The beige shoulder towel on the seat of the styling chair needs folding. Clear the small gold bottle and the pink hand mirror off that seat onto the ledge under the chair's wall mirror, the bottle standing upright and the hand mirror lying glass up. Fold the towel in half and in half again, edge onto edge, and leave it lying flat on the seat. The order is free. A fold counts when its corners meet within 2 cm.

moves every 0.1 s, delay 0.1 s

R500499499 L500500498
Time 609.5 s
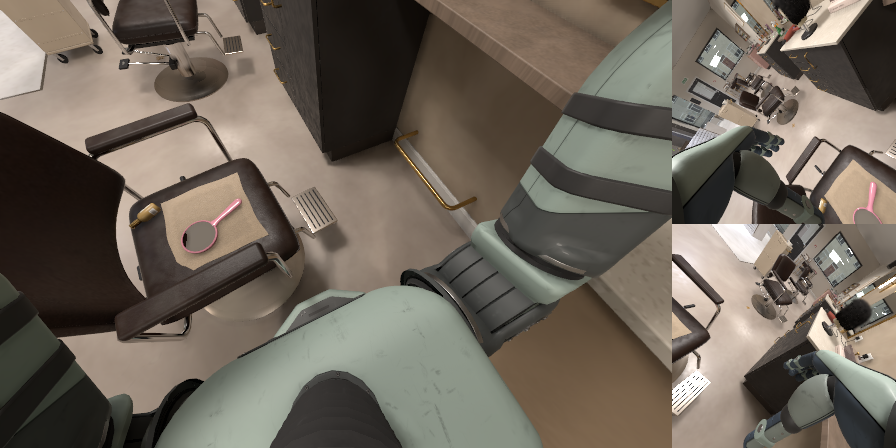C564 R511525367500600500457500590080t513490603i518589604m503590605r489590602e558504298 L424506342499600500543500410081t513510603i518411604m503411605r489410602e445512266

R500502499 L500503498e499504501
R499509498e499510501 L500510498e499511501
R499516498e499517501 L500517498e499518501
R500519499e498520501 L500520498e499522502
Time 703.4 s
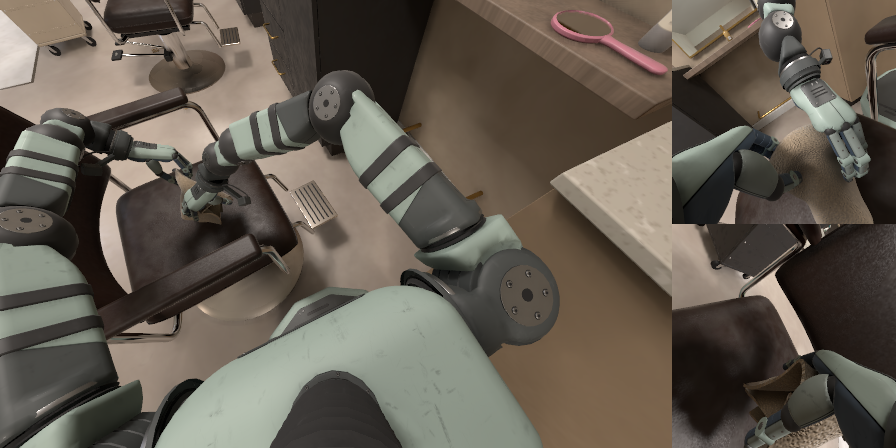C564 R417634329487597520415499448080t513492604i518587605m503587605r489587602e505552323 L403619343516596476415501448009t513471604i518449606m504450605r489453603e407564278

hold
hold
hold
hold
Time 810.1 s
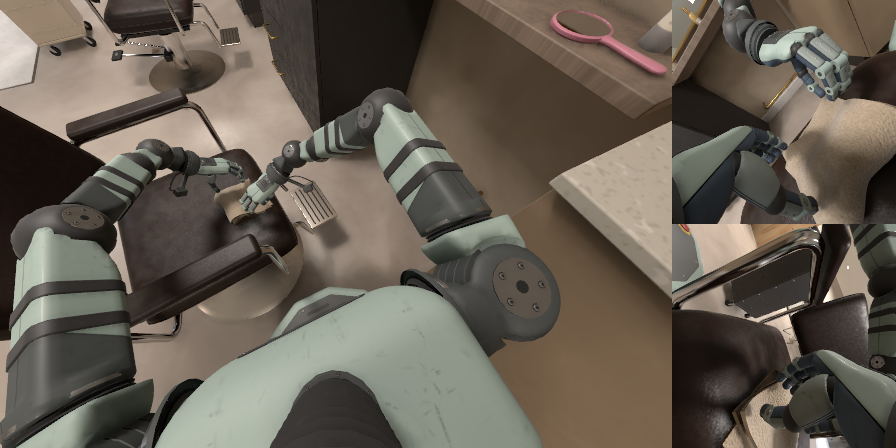C564 R443646339455589499441469425031t513518604i518561605m503562605r490563602e523566335 L419645358500600500414500448066t513500604i517422606m503422605r489421602e412570282

R501499501498501502500t500495500i500504500m500503500r500503500 L505498502502500501500
R503499505494502505500 L514496507506500503500
R506499508491502508500t500497500i500503500m500503499r500503500 L521495511509500505500
R507499509490502509500t500496500i500503500m500504500r500503500 L522496513509500506500
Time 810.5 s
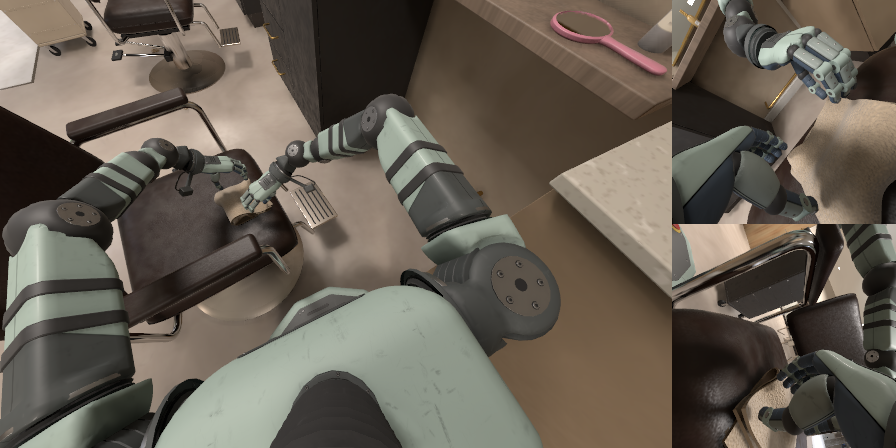C564 R444646341450586493442460429039t513514604i518565605m503565605r490566602e527572337 L424644362496600508414501448066t513500604i517422606m503422605r489421602e413566283

R506499509489503509500m500503500 L522496513509500506500
R506499508490503509500t500495500i500505500m500504500r500505500 L521495513509500505500
R505501507493502507500i500504500m500503500 L520498512508500504500
R502504503 L515504510506500503500
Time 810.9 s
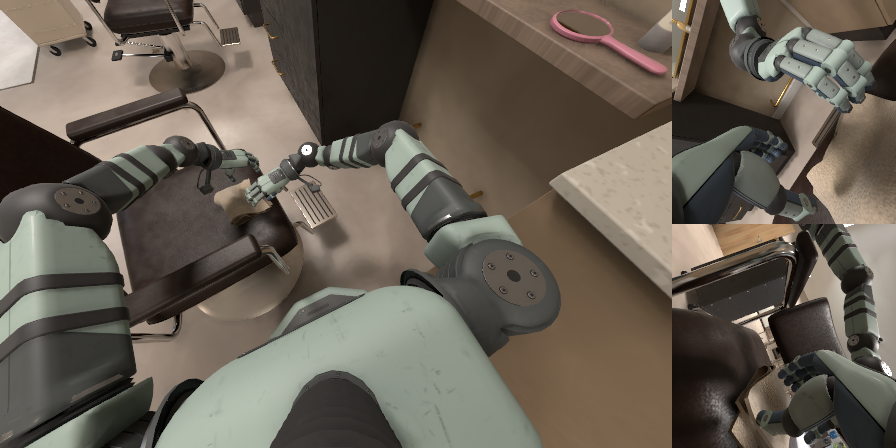C564 R445646345439577483445443439049t513509604i518570605m503570605r489571602e532585336 L433643369488597521414501449066t513500604i517422606m503422605r489421602e418561285

R499506501499500501500 L510508508504500503500
R497507499 L509509507504500502500
R498505499 L507507506503500501500
R500502499
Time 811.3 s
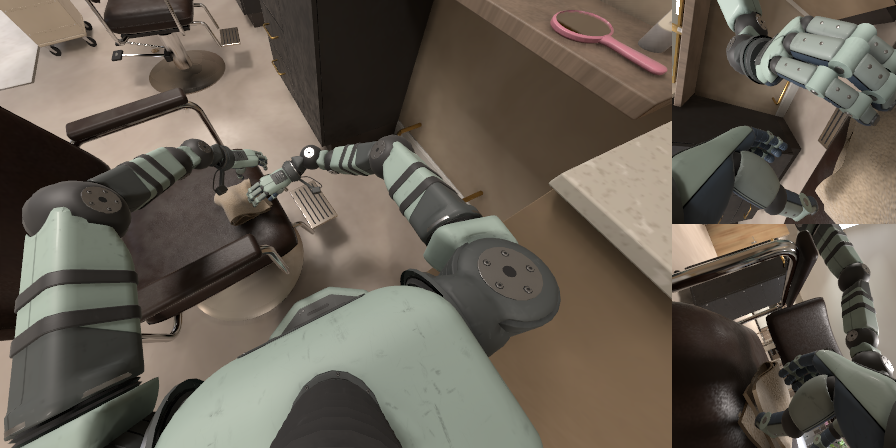C564 R445648345438577482446443439050t513508604i518571605m503570605r489571602e531590335 L436647372486596526414501449066t513500604i517422606m503422605r489421602e421564287

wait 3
L501499499
L501500499
R499501498 L500506499
R498503498 L500511499
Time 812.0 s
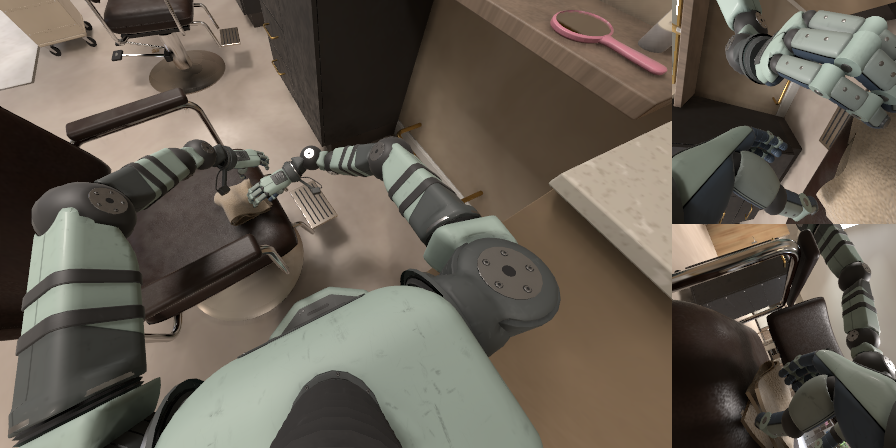C564 R445649345438577483446443439050t513508604i518571605m503570605r489571602e531591335 L436647372486596526414501449066t513500604i517422606m503422605r489421602e422566288

R497504498 L500510499
R498503499 L500506499
R499504498 L500503499
R500505498 L500502499
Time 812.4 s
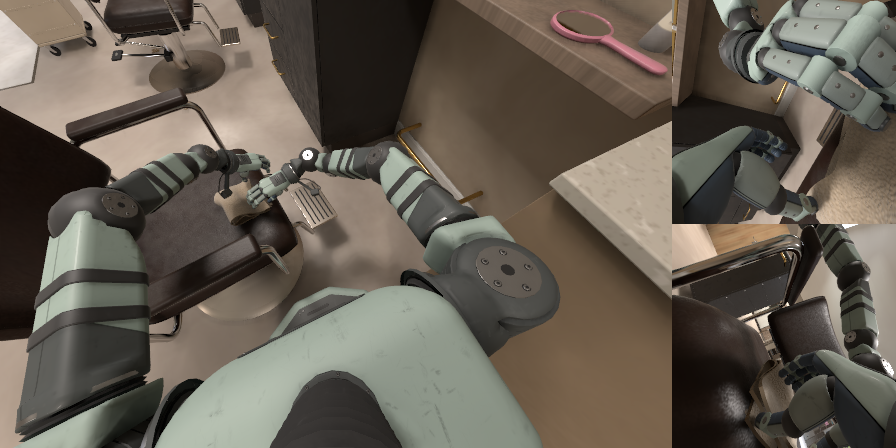C564 R444651345438577483446443439050t513508604i518571605m503570605r489571602e529593333 L436651372486596526414501449066t513500604i517422606m503422605r489421602e422569288

R500503499 L498501500
L496500501
L495499503
L495499503
